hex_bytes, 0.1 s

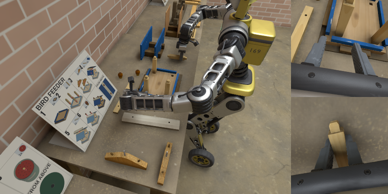R 251 761 1119, 0 100 0, -25 0 -97, 23. L -28 680 687, 24 53 82, 96 0 -28, 48. Base. Camera 794, 0 72 69, 100 0 0

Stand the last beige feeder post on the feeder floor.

7FD7FF7D9800800800FEB800800800800800800900800800800
